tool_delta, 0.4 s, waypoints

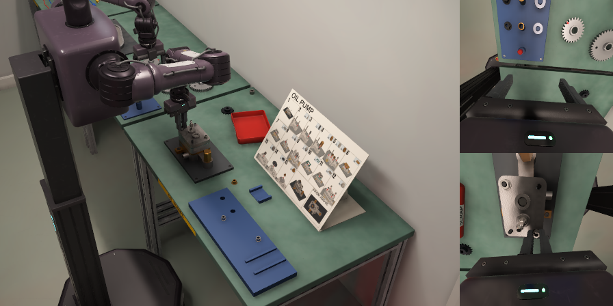R -183 1168 1585, 0 100 0, -79 -1 -61, 12. L -317 1085 1839, 0 100 0, 87 0 49, 98. Base. Camera 1256, 0 63 77, 100 0 0

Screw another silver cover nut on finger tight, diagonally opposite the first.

R501500501500500610488 L501500500500500502500 B500500500
